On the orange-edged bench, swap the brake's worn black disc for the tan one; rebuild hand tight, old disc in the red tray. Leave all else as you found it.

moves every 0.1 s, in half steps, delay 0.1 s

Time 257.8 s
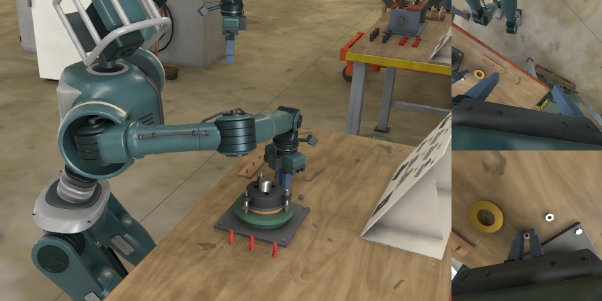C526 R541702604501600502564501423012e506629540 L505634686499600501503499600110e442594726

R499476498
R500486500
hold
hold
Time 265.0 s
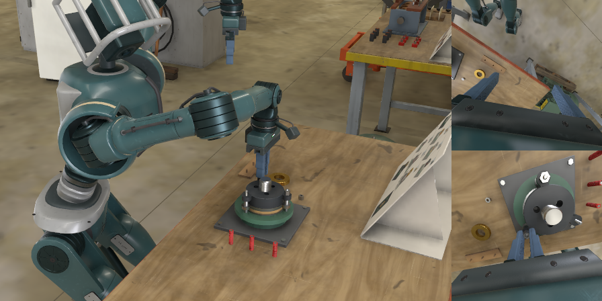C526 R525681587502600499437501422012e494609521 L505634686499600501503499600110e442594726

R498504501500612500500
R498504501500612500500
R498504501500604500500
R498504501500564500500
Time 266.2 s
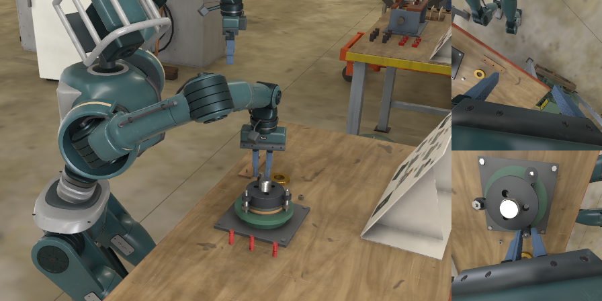C526 R525682588501600497401501512024e493604524 L505634686499600501503499600110e442594726

R498500501500442500500
R500500497501414502500
R500500497501392502500
R502500499500384500500
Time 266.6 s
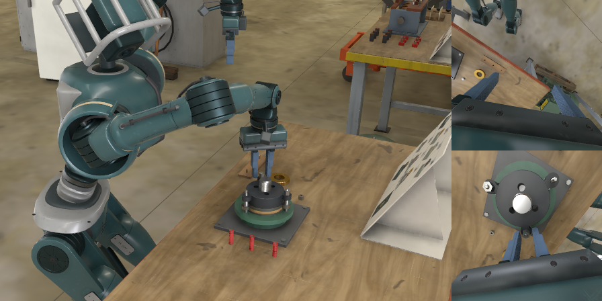C526 R525682587501600499409501458024e494608521 L505634686499600501503499600110e442594726

R500500500500384500500e506518492
R500500500500384500500
R500500500502382499500
R500502500502382499500
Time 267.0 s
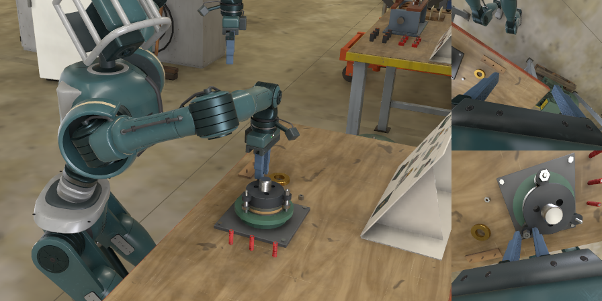C526 R525682587502600500475501403024e496613520 L505634686499600501503499600110e442594726

R500502500500382500500
R501500502500382500500e504516499
R500500500500382500500
R500500500500382500500
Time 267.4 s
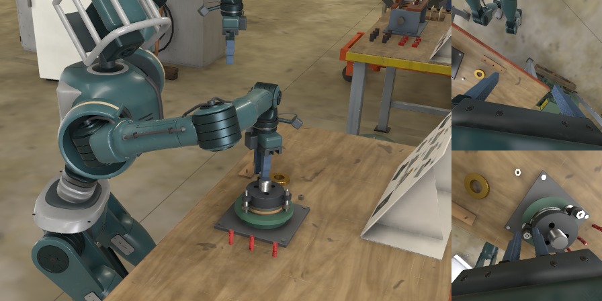C526 R525682588501600502551501414024e497617519 L505634686499600501503499600110e442594726

R502502499500382500500
R502502499500382500500e504514499
R500502500500382500500
R498500501500382500500
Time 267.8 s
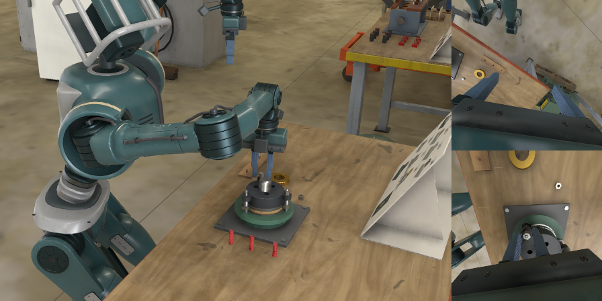C526 R526682588499600502599501486024e498621518 L505634686499600501503499600110e442594726

R500500500500384500500
R500500500500382500500
R501500502500382500500e503508500
R500500500500382500500
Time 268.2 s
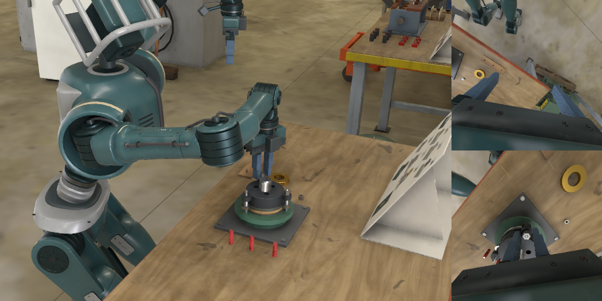C526 R525682588498600501572501569024e499625517 L505634686499600501503499600110e442594726

R500500500500382500500
R500500500500382500500
R498500501500392500500
R498498501500432500500
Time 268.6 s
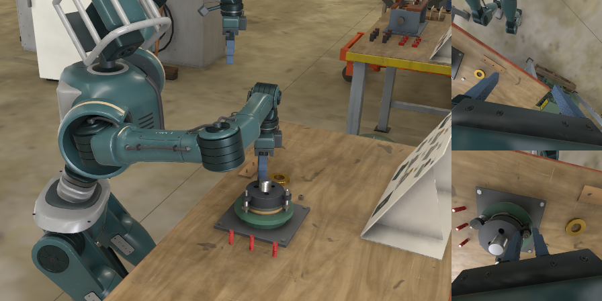C526 R525682588498600499481501598024e499628517 L505634686499600501503499600110e442594726

hold
hold
hold
R500500500500506500476
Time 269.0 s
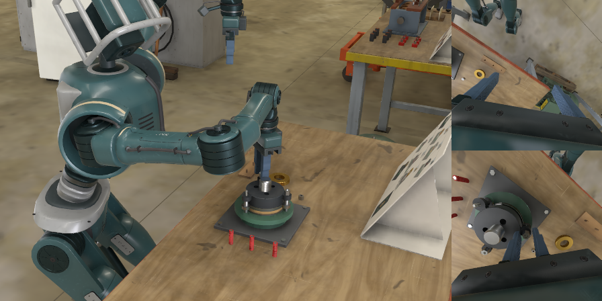C526 R525682588499600498462501593024e499629517 L505634686499600501503499600110e442594726

R502500499500516500500
R500500497500536500500e497490500
R499500498500558500500
R498500501500584500500
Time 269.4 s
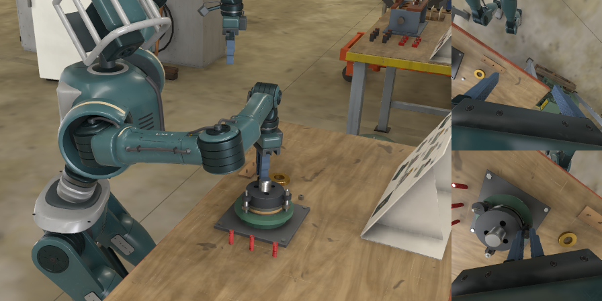C526 R525682588499600498476501597013e499628517 L505634686499600501503499600110e442594726

R498500501500606500500
R498500501500616500500e498484504
R498502501500618500500
R498502501500616500500
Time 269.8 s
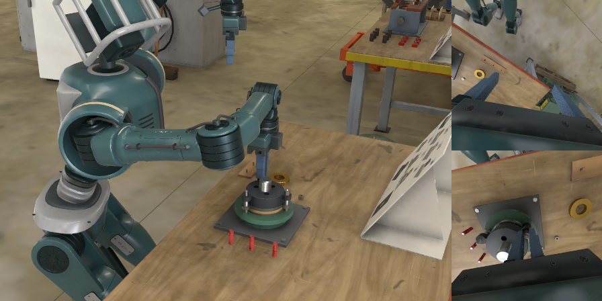C526 R525682588498600500558501582012e498624517 L505634686499600501503499600110e442594726

R498500501500616500500e497484503
R498500501500618500500
R501500502500618500500
R501500502500618500500e497482505
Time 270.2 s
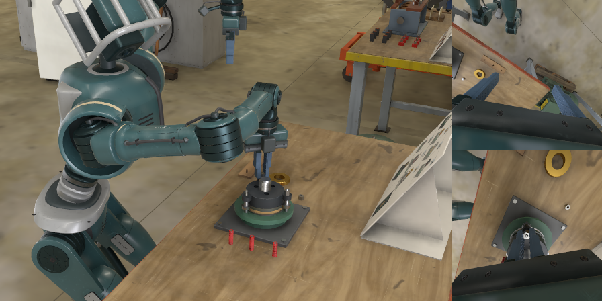C526 R526682588498600501598501517012e498622518 L505634686499600501503499600110e442594726

R501500502502618499500
R501502502502618499500
R501502502500618500500
R501502502500618500500e494478505
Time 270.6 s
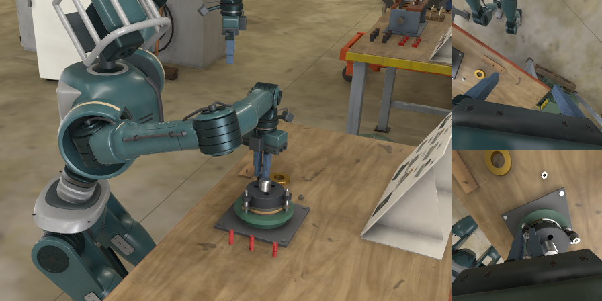C526 R525682587500600502575501434012e497619518 L505634686499600501503499600110e442594726

R501500502500618500500
R500500500500618500500
R500500500499618498500
R500500500499618498500
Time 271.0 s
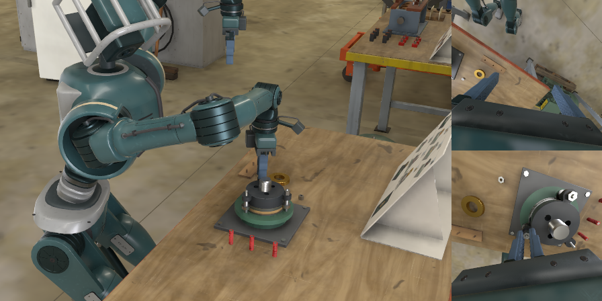C526 R525682587502600501484501401012e496613520 L505634686499600501503499600110e442594726

R500500500500618500500e492472509
R500500500500618500500
R500500500500618500500
R500500500500618500500
